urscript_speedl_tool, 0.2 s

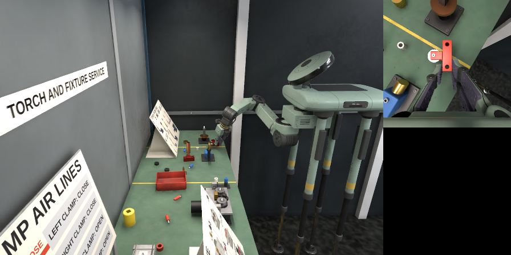R 168 679 1523, -22 91 36, 86 0 51, 20. Base. Camera 730, 0 35 94, 100 1 0

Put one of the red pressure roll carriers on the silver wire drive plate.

speedl(in_tool([0.002, 0.000, -0.008, 0.00, 0.00, 0.00]), a=5)
rq_move(235)
set_base([0.000, 0.000, 0.00])
